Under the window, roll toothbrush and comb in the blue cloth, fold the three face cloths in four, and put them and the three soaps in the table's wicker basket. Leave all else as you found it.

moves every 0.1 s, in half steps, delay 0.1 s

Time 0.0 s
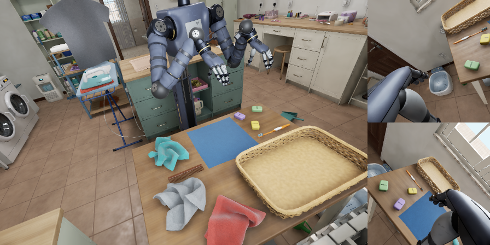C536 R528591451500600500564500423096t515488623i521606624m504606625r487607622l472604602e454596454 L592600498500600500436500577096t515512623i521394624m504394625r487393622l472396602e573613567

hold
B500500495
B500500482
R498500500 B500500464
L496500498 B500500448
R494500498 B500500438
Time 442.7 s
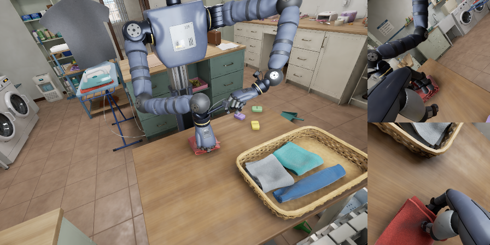C536 R505636387485584552523554419012t515534624i524561625m506560625r490540565l479539559e439595423 L540622424463593496592537509029t515475624i524431626m507431625r490460566l478461559e606526468

R510492465t500496500i500502500m500503500r500500501e513480481
R508484472492500497500t500494500i500504500m500505500
R507476478482500495500t500496500i500503500m500503500
R505472480478500495500
R503474482480500495500
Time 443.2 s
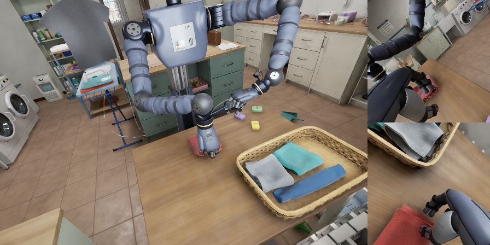C536 R507632379486588545524547415028t515525624i523568625m506569625r490540566l479539559e440592420 L540622424463593496592537509029t515475624i524431626m507431625r490460566l478461559e606526468

R503484488
R502494496496500498500
hold
hold
R493490516488500497500t500497500i500502500m500503500
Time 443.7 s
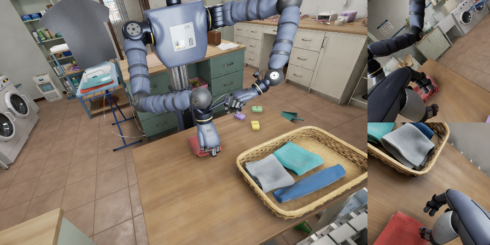C536 R508629376489592539525540412030t515524624i523569625m506569625r490540566l479539559e439592420 L540622424463593496592537509029t515475624i524431626m507431625r490460566l478461559e606526468

R488480533476500494500t500496500i500504500m500504500
R487476543472500492500t500495500i500504500m500505500
R487476541472500492500i500504500
R487476541472500492500t500496500i500504500m500504500
R489480541472500492500t500496500i500504500m500503500
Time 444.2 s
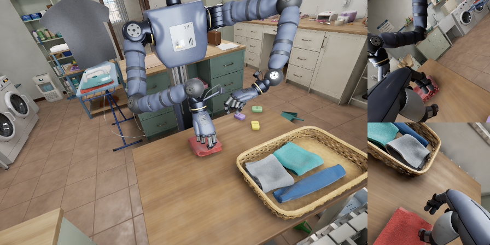C536 R505624384494598518527519406040t515520624i524574625m506575625r490540566l479539559e428597426 L540622424463593496592537509029t515475624i524431626m507431625r490460566l478461559e606526468

R489496543474500492500t500496500i500504500m500504500
R487512545476500494500t500496500i500503500m500503500
R487520547478500495500t501497500i500503500m500503500
R487522547478500493500t501496500i500503500m500503500
R487522547478500493500i500503500m500503500e459510537
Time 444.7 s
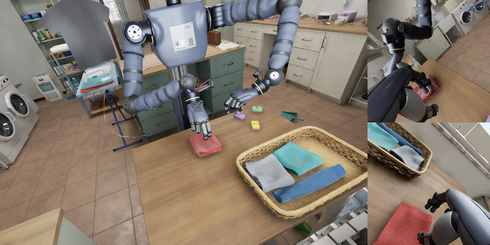C536 R502625396501600495527494404051t515514624i524580625m506580625r490540566l479539559e417602436 L540622424463593496592537509029t515475624i524431626m507431625r490460566l478461559e606526468

R487522547478498495500t500497500i500503500m500503500
R487522547478498495500t500497500i500503500m500503500
R487520545480500495500
R492512530488500497500
hold
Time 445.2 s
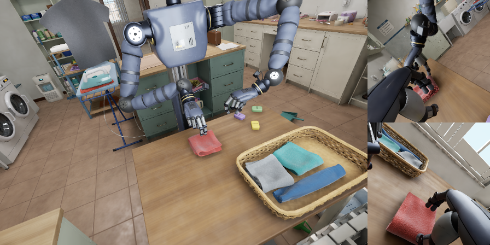C536 R499630407506597476527475407059t515510624i524584625m506584625r490540566l479539559e409605446 L540622424463593496592537509029t515475624i524431626m507431625r490460566l478461559e606526468

R500502500500500500500
R500500498
R500504502t500502500
R495528518t500506500i500498500m500498500r500500499
R490554529t500503500i500497500m500497500r499500500
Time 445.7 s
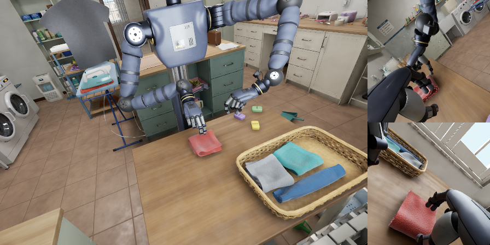C536 R499631408507597475527474407059t515510624i524584625m506584625r490540566l479539559e408605447 L540622424463593496592537509029t515475624i524431626m507431625r490460566l478461559e606526468

R491554521t500505500r499500500e485502519
R498536506t500512499i500494500m500494499r500500497l500500498e494500506
R502516494t500504500m500495500r501500500l500499500e500500498
R503504488t500506500i500492500m500492500l500500501
R503500484i500489500m500489501r500500502
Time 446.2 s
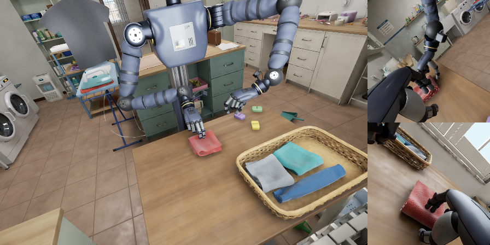C536 R498641411507597475527474407042t515520624i524577625m506577625r490540565l478539559e407605449 L540622424463593496592537509029t515475624i524431626m507431625r490460566l478461559e606526468

R505500484t500506500i500488500m500488500
R505498486t500510500i500488500m500488500
R503498488t500503500i500494500m500494500
R503498492t500503500i500494500m500495500
R500498494t500504500i500494500m500494500
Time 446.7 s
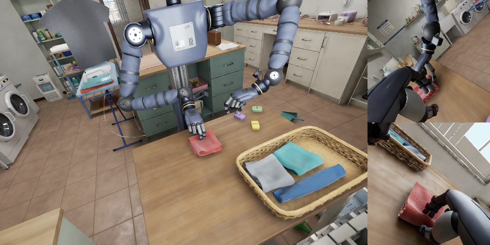C536 R499641407507597475527474407020t515527624i524563626m506562626r490540566l478539560e408605448 L540622424463593496592537509029t515475624i524431626m507431625r490460566l478461559e606526468

R500500496t500504500i500494500
Rt500505500i500493500m500494500
R500502500t500506500i500492499m500494499
Ri500492499m500493499
Rt501502499i499491498m500493499
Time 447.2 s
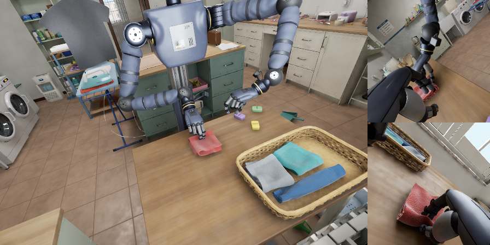C536 R499640406507597475527474407012t514529625i525555627m506556626r490540566l478539560e408605448 L540622424463593496592537509029t515475624i524431626m507431625r490460566l478461559e606526468

Ri499497499m500494499
Rm500493499
Rt502514498i498494498m499496498l501500499
Rt502524494i497489496m499492495r500500497l501500498
Rt504532489i496485494m498489492l501500497
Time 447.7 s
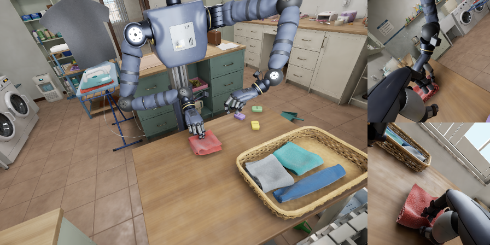C536 R499640406507597475527474407009t514527625i524552626m506551626r490540566l479539559e408605448 L540622424463593496592537509029t515475624i524431626m507431625r490460566l478461559e606526468

Rt505531489i495484494m499487493r500500497
R500504502500500500500m499487493r500500497l501500497
Rr500500497
Rr500500497l500500498
Rt506529489i497485493m499487493r500500497l500500498
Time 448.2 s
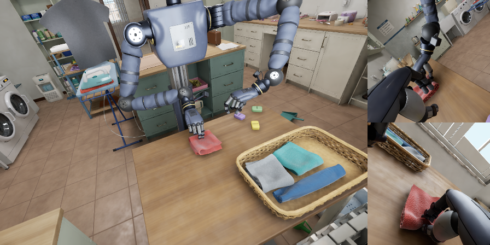C536 R499640406507596475527474407004t512532625i522550626m507551625r490540561l479539555e408605448 L540622424463593496592537509029t515475624i524431626m507431625r490460566l478461559e606526468

R500504500l500500498
Rm498486493r500501497l500501498
Rt506530489i493489495l500501498 L496500500500498502500
L486500499500494506500
Ri493487494r499501499l500501499 L478500499497490512500
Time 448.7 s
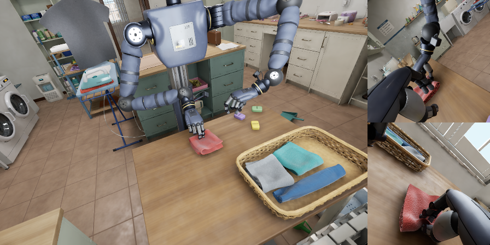C536 R499640406507597475527474407003t513532625i525549625m507550626r490541557l479540552e408605448 L539622424462592495592538510029t515475624i524431626m507431625r490460566l478461559e607527468

Rt505530488i496485493l500501499 L472500496495486514500
Rm497486492r500502499 L472500494497482516500
L470498492497478520500
L475494490497472522500e525558546
L483492489497468520500e526566558
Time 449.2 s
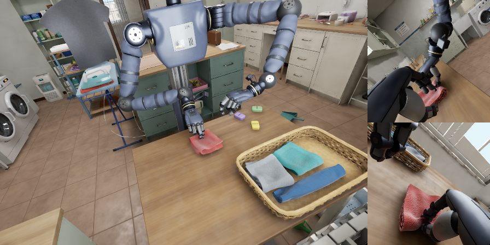C536 R499640406507597475527474407003t513532625i523550625m508550626r490543556l478542551e408605448 L531621422450586486582552523029t515475624i524431626m507431625r490460566l478461559e611539476

L495492490497464518500
L509494491499462516500
L522494493501460514500
L538496496505458510500
L554502505508458505500e516542597
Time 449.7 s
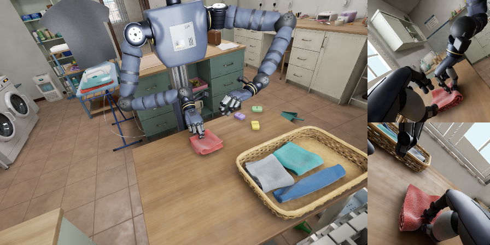C536 R499640406507597475527474407003t513532625i523550625m508550626r490543556l478542551e408605448 L533619419447578467562562548029t515475624i524431626m507431625r490460566l478461559e617553495

L567506514510458501500
L577510523512460497500
L582510531517466491500
L583510541519470487500
L581508549519474487500
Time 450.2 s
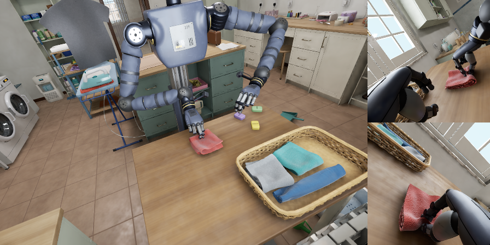C536 R499640406507597475527474407003t513532625i523550625m508550626r490543556l478542551e408605448 L553621424463584461542553574029t515475624i524431626m507431625r490460566l478461559e620556521

L576508557519480485500
L570504559521484481500e498462564
L560500558521488481500e496460558
L548498557521494483500e497456546
L541494553519498483500e498454534
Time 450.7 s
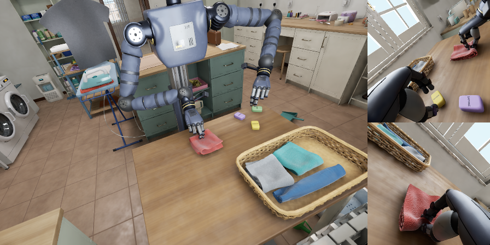C536 R499640406507597475527474407003t513532625i523550625m508550626r490543556l478542551e408605448 L572623440482595473535532588029t515475624i524431626m507431625r490460566l478461559e619546538

L533494548519500485500e498456524
L525494542517502487500
L518492535515504489500
L512494529513504491500
L509494521509504493500
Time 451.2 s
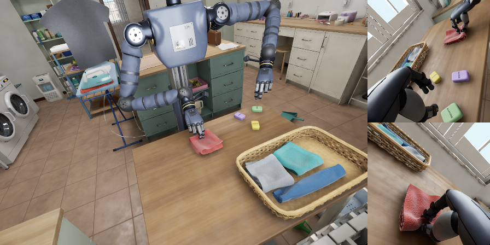C536 R499640406507597475527474407003t513532625i523550625m508550626r490543556l478542551e408605448 L580621452494599488539513591029t515475624i524431626m507431625r490460566l478461559e619536543

L505496512506502496500
hold
L500500500
hold
L500500500
hold
R500498500
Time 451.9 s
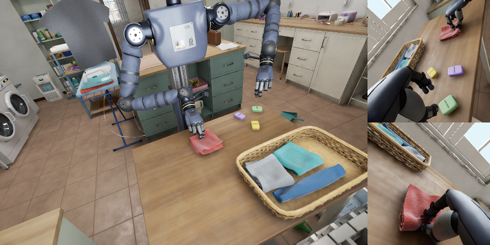C536 R499640406507597475527474407003t513532625i523550625m508550626r490543556l478542551e408605448 L581620455496600492540509591029t515475624i524431626m507431625r490460566l478461559e619534544

R502488498
R504474494
R507462488
R511448481
R514438473
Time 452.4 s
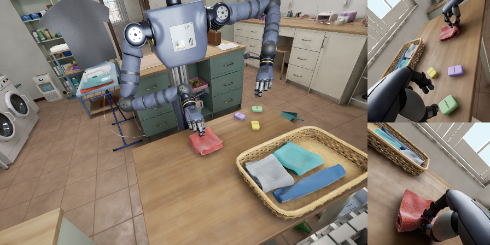C536 R500632404507597475527474407003t513532625i523550625m508550626r490543556l478542551e410605445 L581620455496600492540509591029t515475624i524431626m507431625r490460566l478461559e619534544

R518432465e531490460
R525430458e539486452
R529432454500496500500
R531436454502492500500
R535444458504490500500
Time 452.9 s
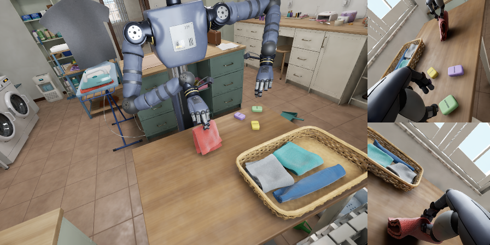C536 R507614393507597476530475408003t513532625i523550625m508550626r490543556l478542551e420601433 L581621455496600492540509591029t515475624i524431626m507431625r490460566l478461559e619534544

R539454462
R544466473
R551478483
R559486494498498500500
R564492502498494500500e555490486
